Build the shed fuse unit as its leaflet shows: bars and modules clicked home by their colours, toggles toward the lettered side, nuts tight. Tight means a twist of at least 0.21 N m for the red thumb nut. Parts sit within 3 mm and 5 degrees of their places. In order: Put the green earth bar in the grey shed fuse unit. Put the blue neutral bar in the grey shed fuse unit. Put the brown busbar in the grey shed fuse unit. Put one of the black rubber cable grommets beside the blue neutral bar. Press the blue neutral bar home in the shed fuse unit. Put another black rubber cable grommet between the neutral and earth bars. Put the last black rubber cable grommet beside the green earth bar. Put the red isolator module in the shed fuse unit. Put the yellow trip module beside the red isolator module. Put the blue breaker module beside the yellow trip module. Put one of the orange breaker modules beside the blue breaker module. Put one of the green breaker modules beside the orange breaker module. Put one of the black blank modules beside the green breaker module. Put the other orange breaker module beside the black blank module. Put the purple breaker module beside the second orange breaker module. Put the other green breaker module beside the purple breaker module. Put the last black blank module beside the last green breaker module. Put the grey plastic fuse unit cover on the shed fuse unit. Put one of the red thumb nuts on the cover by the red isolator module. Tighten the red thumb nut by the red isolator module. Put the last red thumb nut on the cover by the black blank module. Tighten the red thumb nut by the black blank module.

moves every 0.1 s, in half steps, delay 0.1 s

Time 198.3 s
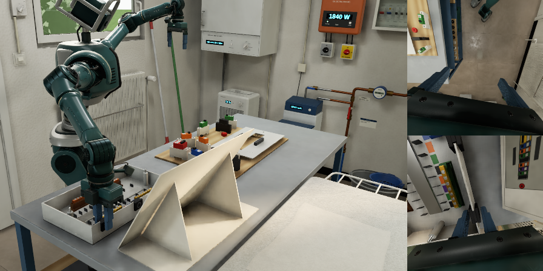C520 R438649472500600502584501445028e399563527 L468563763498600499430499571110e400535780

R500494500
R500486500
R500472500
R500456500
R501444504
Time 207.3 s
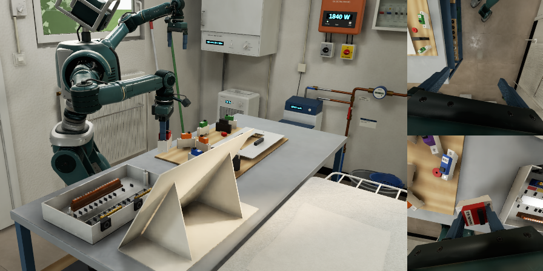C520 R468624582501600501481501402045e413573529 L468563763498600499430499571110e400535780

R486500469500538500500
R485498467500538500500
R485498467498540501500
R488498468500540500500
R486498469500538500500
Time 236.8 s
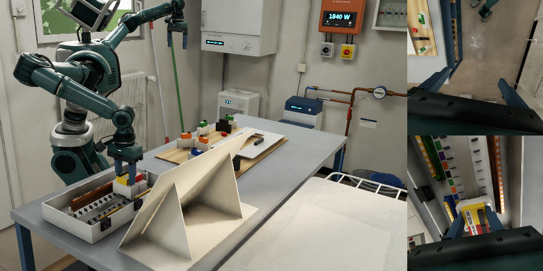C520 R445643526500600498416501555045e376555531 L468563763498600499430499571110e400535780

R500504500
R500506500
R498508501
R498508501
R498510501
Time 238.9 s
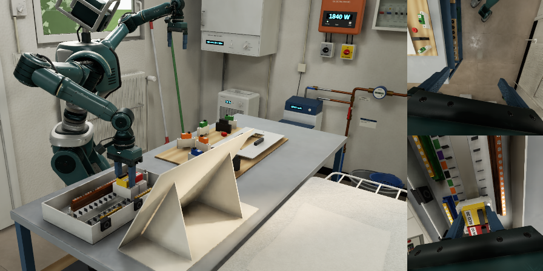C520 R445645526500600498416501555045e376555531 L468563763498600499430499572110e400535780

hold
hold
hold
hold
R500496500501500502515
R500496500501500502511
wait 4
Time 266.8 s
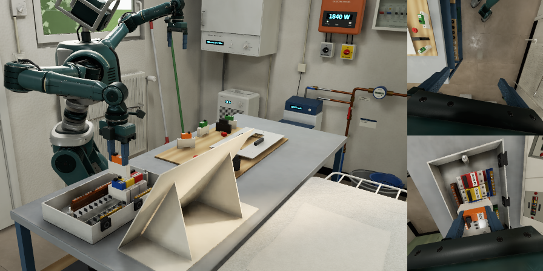C520 R436624518500600502583501445044e364561533 L468563763498600499430499572110e400535780

R492538484498498501500
R496548495
R498550501
R501546502e507512495
R501532502
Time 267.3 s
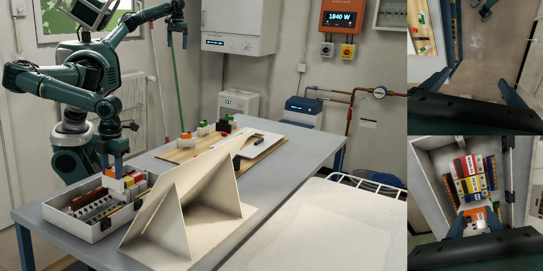C520 R434635515499600502584502445044e365562532 L468563763498600499430499571110e400535780

R501520502
R501512502
R501510504
R501508504
R501506504
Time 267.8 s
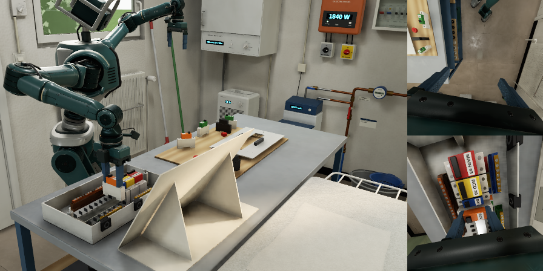C520 R434640515499600502584501445044e366563532 L468563763498600499430499571110e400535780

R501504502
R500504500
hold
R502502499
hold
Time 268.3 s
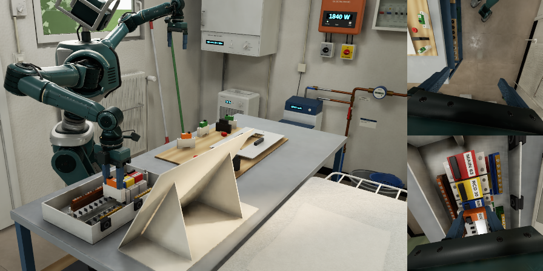C520 R435641516499600502584501445044e367563532 L468563763498600499430499571110e400535780

hold
hold
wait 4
R500500500500502500500
hold
R500502500
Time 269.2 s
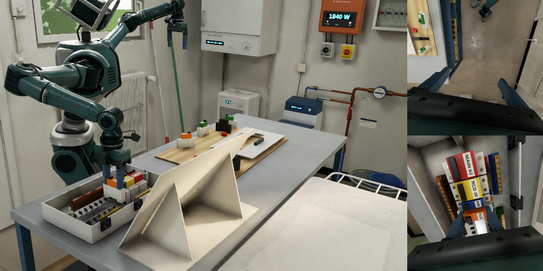C520 R435641516499600502583501445044e367563532 L468563763498600499430499571110e400535780

R500504500
R500506500
hold
R498504501
hold
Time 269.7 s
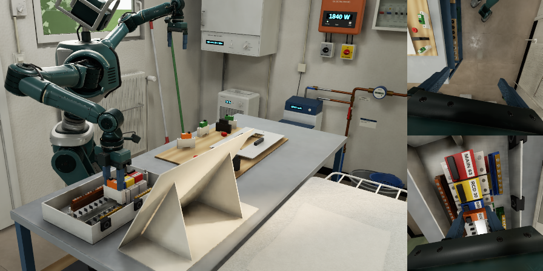C520 R435643516499600502583501445044e367563532 L468563763498600499430499571110e400535780

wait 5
R500500500
R502502499
R502504499
R502506499
R500506500
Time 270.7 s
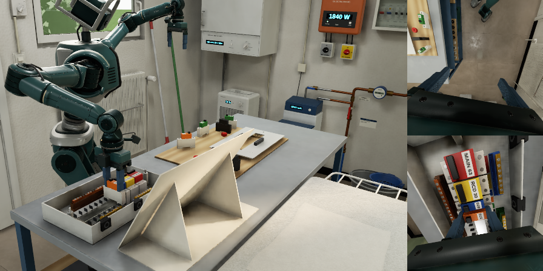C520 R435643516499600502583501445044e368563531 L468563763498600499430499572110e400535780

R500508500
R500510500
R500510500
R500510500
R500512500
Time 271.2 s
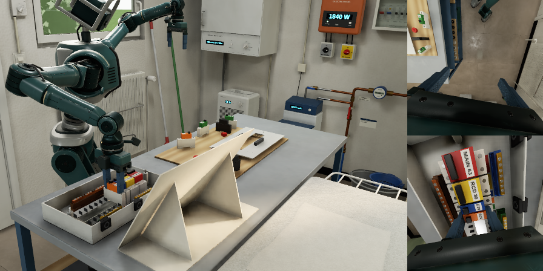C520 R435645516499600501583501445044e368563531 L468563763498600499430500572110e400535780

R500514500
hold
R500516500
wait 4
R500510500
R500506500
R500502500
R500498500
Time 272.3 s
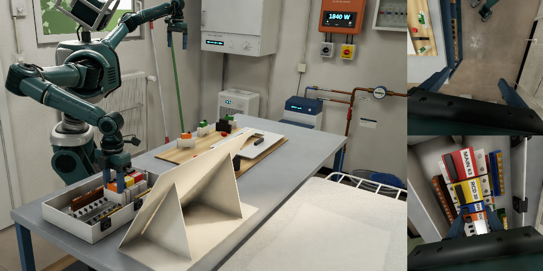C520 R435645516499600501583501445044e368563531 L468563763498600499430499571110e400535780

hold
hold
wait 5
R500498500500500500514
R500498500500500500512
R500498500
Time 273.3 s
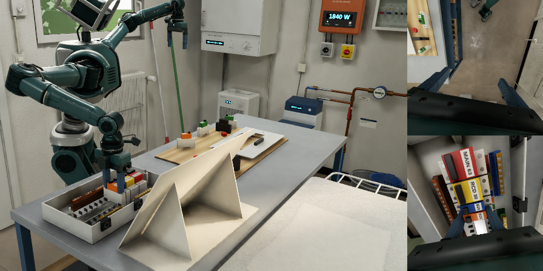C520 R435645516500600501583501445056e368563531 L468563763498600499430499572110e400535780

hold
hold
hold
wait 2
R500492500
R500482500
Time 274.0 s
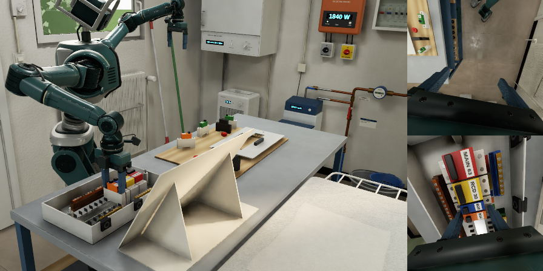C520 R435644516499600501583501445056e368563531 L468563763498600499430499571110e400535780

R500466500e489502504
R501456502
R506458511502504499500
R512468525500506500500
R520482548500512500500
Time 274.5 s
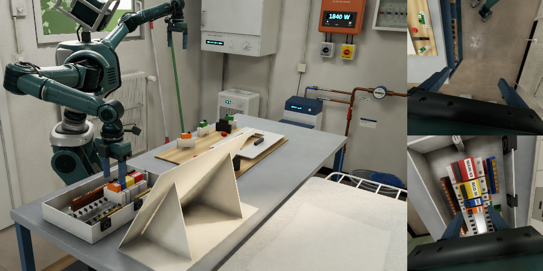C520 R436635518500600502582501443056e366562532 L468563763498600499430499571110e400535780

R528494569500518500500
R534500583501524502500e526506490
R538500595500526500504e538510488
R539500598500528500500e544512486
R542500600500528500500
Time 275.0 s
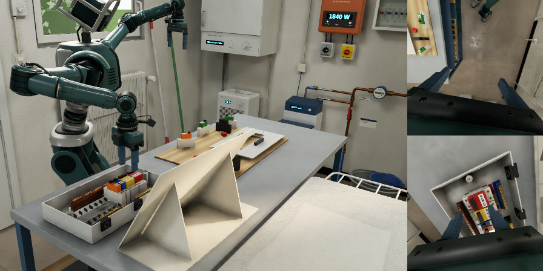C520 R445634540500600501568501427060e374563530 L468563763498600499430499572110e400535780

R541502598502528499497
R542500600502528499500
R540500600500528500500
R541502598500528500500
R542502600500528500500
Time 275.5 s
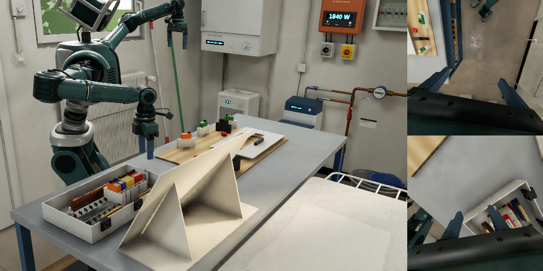C520 R456634566500600501548501412057e394568527 L468563763498600499430499571110e400535780

R542500600502528499500
R542500600502528499500
R541500598500530500505
R542500600500530500500
R542500600500528500500e607526545
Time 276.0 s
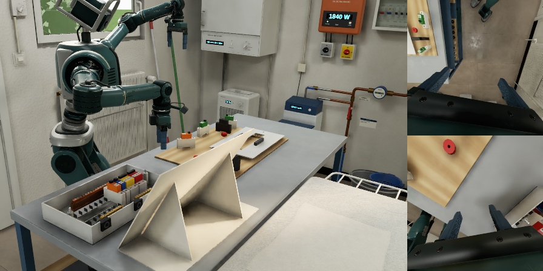C520 R467634593500600501524501403062e422577532 L468563763498600499430499571110e400535780

R542500600500528500500
R541500598500528500500
R539500598502528499500
R540498600502528499503
R540498600499528498500
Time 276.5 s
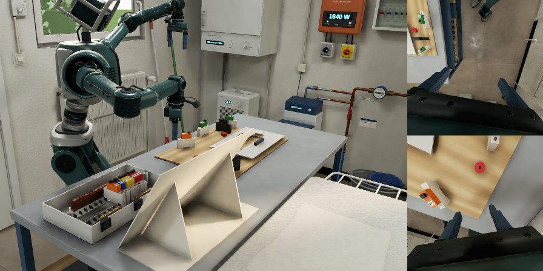C520 R478634619500600501499501400062e447583550 L468563763498600499430499571110e400535780

R542500600499526498500
R541500602500526500500e564504591
R539500598500528500500
R541500598502528499497
R541502598502528499500
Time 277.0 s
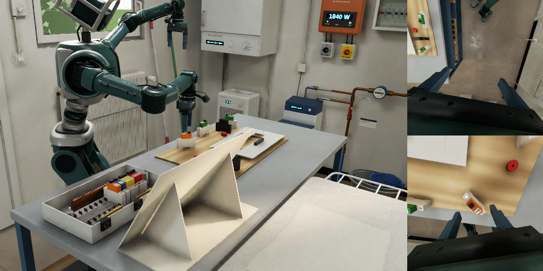C520 R489634645500600500474501403065e464585574 L468563763498600499430499571110e400535780

R541500598499526498500
R541500598499528498500
R542502600502528499500
R541506598502526499500
R538512588501524497500
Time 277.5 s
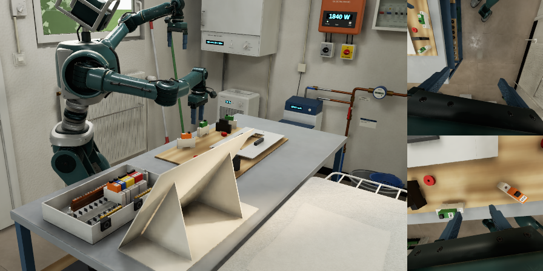C520 R500634671500600500451500413062e470585601 L468563763498600499430499571110e400535780

R532514573501520497505
R524510551501514497500
R514504531499508498500
R508502514500504500497
R504500505502502499500
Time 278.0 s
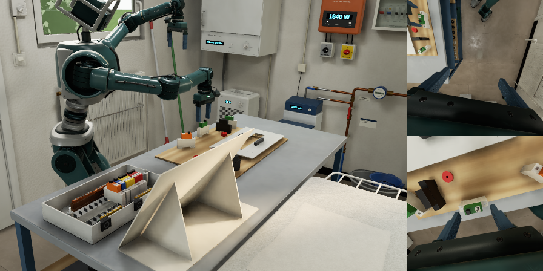C520 R505636683501600500441500419064e469584617 L468563763498600499430499571110e400535780

R502500499
hold
hold
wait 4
R502500499
hold
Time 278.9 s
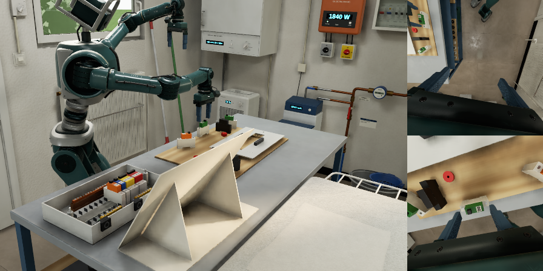C520 R506636683501600500441501419064e469584616 L468563763498600499430499571110e400535780

hold
R501500502
hold
R500500500500500500497
R499504503
R499510503500498500500
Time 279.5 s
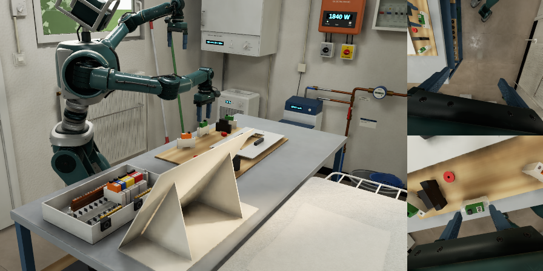C520 R506637684501600500441501419061e469584616 L468563763498600499430499571110e400535780

R499520503
R499526503
R498530501
R498530501500500500503
R500522500
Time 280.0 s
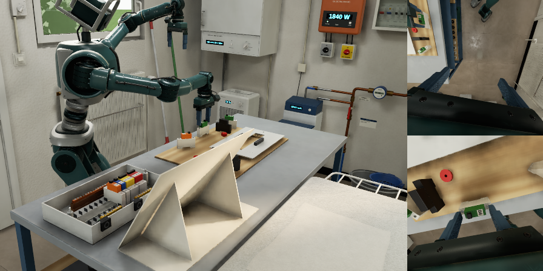C520 R506643684501600500442501419063e468587617 L468563763498600499430499571110e400535780

R501512502500500500497
R500506500
hold
hold
hold
R500500500500500500472
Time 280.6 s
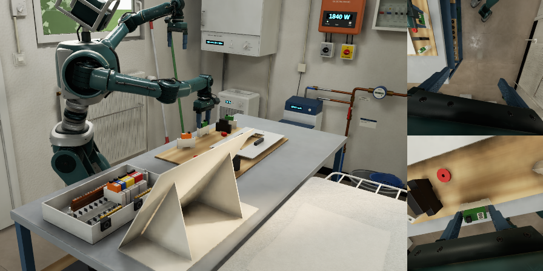C520 R506645684501600500442501419060e468588617 L468563763498600499430499571110e400535780

hold
hold
hold
hold
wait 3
R500492500
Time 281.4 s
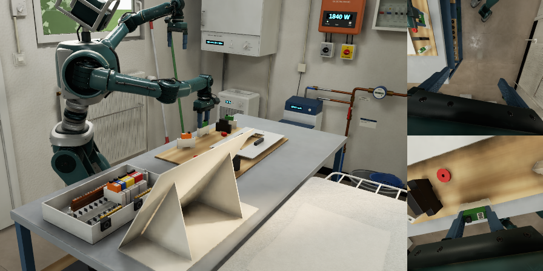C520 R506645684501600500442501419044e468588617 L468563763498600499430499571110e400535780

R500480500
R502460499
R502444499
R500432500
R499428496500498500500
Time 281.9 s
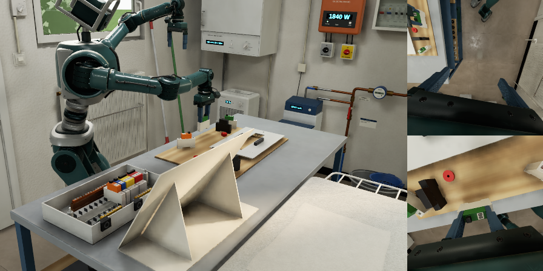C520 R506634684501600500442501419044e469583617 L468563763498600499430499571110e400535780

R493438481500494500500
R486454463500490500500
R477474440500484500500
R468490422499480503500
R461498408499476503500
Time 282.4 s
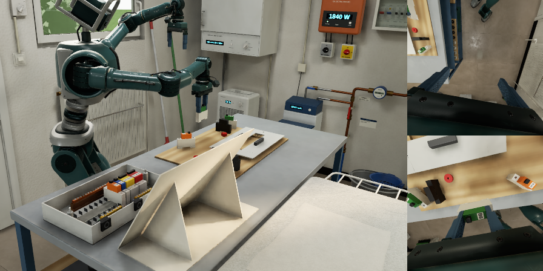C520 R501624673502600501451501413044e471579603 L468563763498600499430499572110e400535780

R458500400500474500500
R457500399500472500500
R457502397499472503500
R457500399499472503500
R457500399499472503500
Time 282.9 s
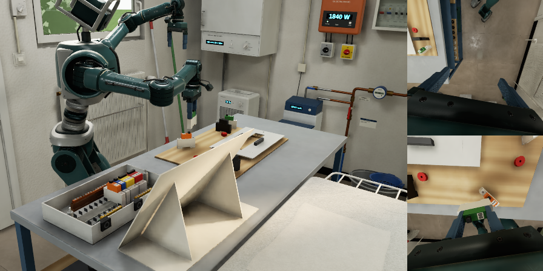C520 R490624646502600501474501404044e465581575 L468563763498600499430499571110e400535780

R457500397500472500500
R457502397500472500500
R457500397501472502500
R457500397499472503500
R457500397498474501500
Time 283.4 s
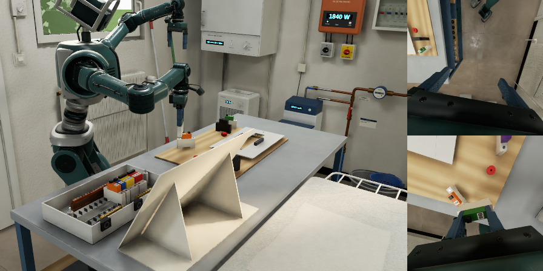C520 R478624620501600502498502400044e448580550 L468563763498600499430499571110e400535780

R457498399498474501500
R457498399500472500500
R457498399501472502500
R457500399501474502500
R457502399498474501500
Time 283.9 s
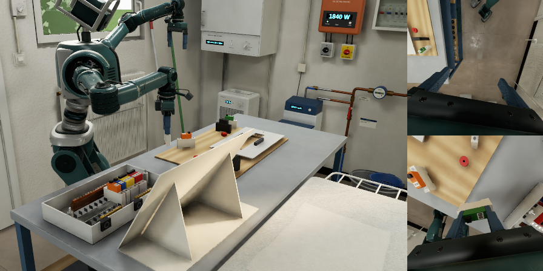C520 R467623593501600502523502403044e422575532 L468563763498600499430499571110e400535780

R457500399498472501500
R459500402500472500500e386474477
R459498402500472500500e388476487
R457498399500472500500e392478496
R458498400500474500500
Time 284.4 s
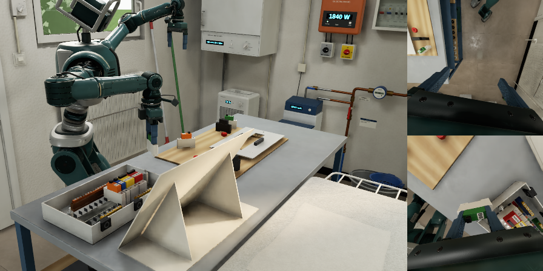C520 R455623566500600502546502411044e392568527 L468563763498600499430499572110e400535780

R457500399500474500500
R457502399498472501500
R457500399498472501500
R457498399500472500500e436494518
R457498399500472500500e446500516
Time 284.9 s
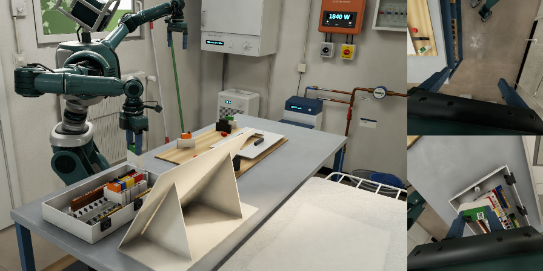C520 R444624540500600502566502425044e371563530 L468563763498600499430499571110e400535780

R457500399498472501500e456500514
R458500400498472501500e466496513
R462502410500476500500e476500509
R467502425500480500500e483502506
R478512446498484501500
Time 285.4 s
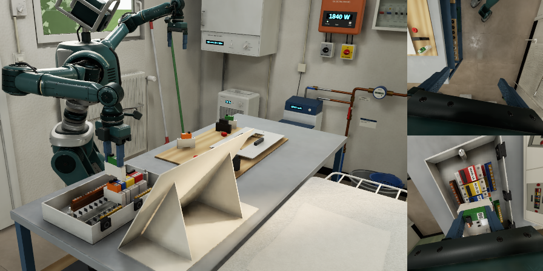C520 R434624515500600502581502441044e363563533 L468563763498600499430499572110e400535780

R487522466498490501500
R494536485
R499548496
R501550502
R501544502
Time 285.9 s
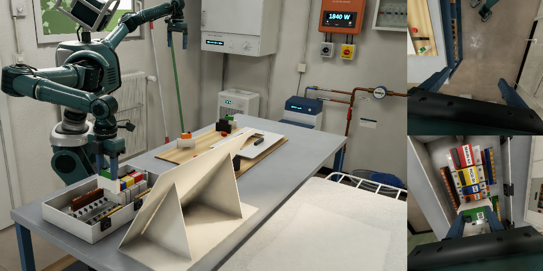C520 R432634511499600502583502445044e363564533 L468563763498600499430499571110e400535780

R500532500
R500520500
R501512502e500508500
R501508504
R503506503
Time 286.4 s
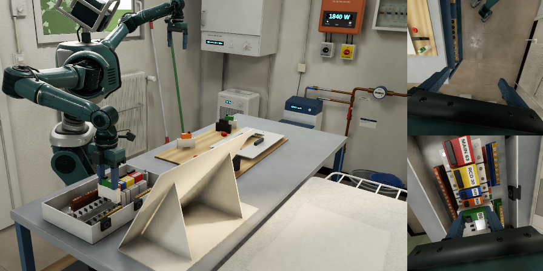C520 R432640511499600502583502445044e364566533 L468563763498600499430499572110e400536780

R503504503
R501506502
hold
R500502500
R500502500
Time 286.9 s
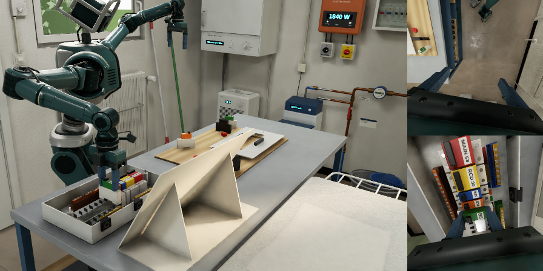C520 R432641511499600502583502445044e365566532 L468563763498600499430499572110e400536780

hold
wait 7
R500502500
R500504500
R500506500
hold
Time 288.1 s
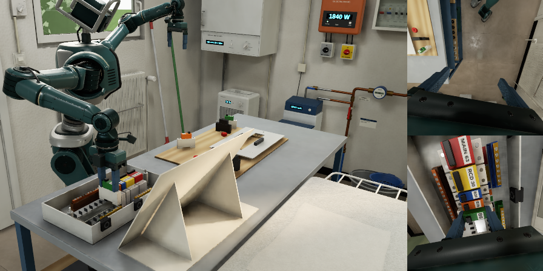C520 R432642511499600502583502445044e365566532 L468563763498600499430499571110e400536780

R498504501
R498504501
R500504500
R500502500
hold
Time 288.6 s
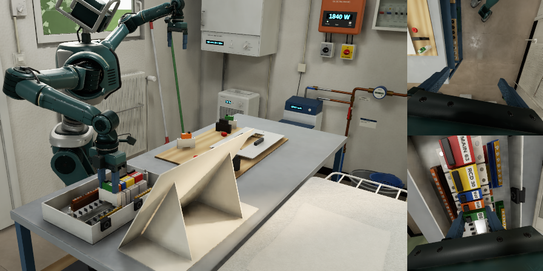C520 R432643511499600502583502445044e365566532 L468563763498600499430499571110e400536780

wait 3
R500500500
R500502500
R500504500
R500504500
R500506500
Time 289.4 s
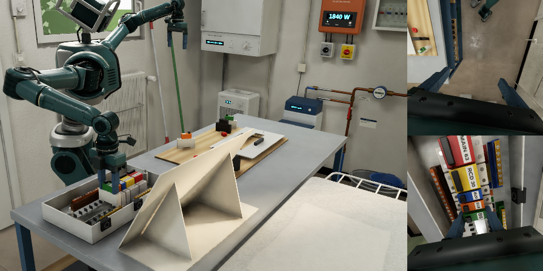C520 R432644511499600502583502445044e365566532 L468563763498600499430499572110e400536780

R500508500
R500510500
R500510500
R500510500
R500512500
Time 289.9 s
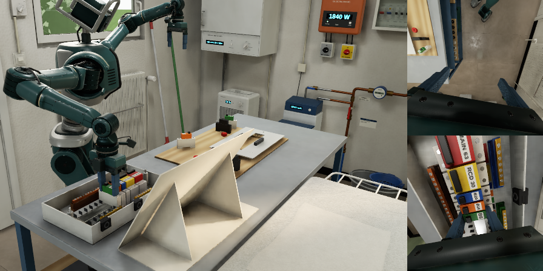C520 R432645511500600501583501445044e366566532 L468563763498600499430499572110e400536780

R500514500
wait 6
R501510502
R501506502
R501502502
R501500502
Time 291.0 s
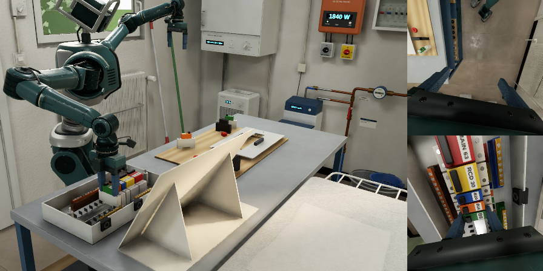C520 R432645511500600501583501445044e366566532 L468563763498600499430499572110e400536780

R501498502
hold
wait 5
R501498502500500500514
R501498502500500500512
hold
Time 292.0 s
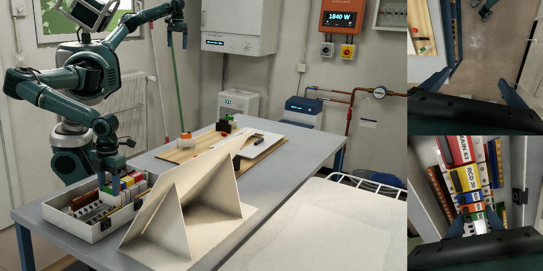C520 R432645512500600501583501445056e365566532 L468563763498600499430499571110e400536780

hold
hold
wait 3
R499492498
R499482498
R500466500e491500504
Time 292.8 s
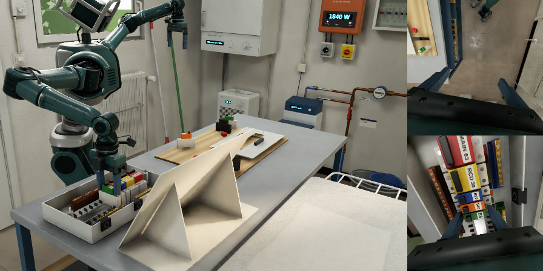C520 R432643511500600501583501445056e365565532 L468563763498600499430499571110e400536780

R501456504e491500504
R509456507500504500500e498498501
R519466512500508500500
R537482524500516500500
R552496536501524502504
